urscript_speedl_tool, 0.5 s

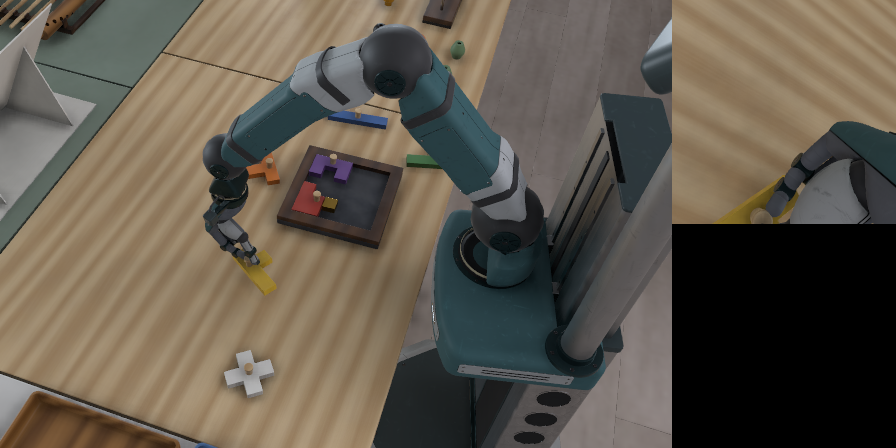R -127 1087 800, 50 80 -33, -67 60 44, 10, tips 20 15 126, 20 39 113, 5 40 64. Base. Camera 1151, 3 78 63, 100 -4 0

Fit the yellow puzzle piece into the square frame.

speedl(in_tool([-0.098, -0.041, -0.006, 0.00, -0.59, -0.77]), a=5)
rq_move(255)
set_thumb([0.005, 0.010, -0.003])
set_index([0.000, -0.004, -0.005])
set_middle([0.000, 0.000, 0.000])
set_base([0.000, 0.000, 0.000])
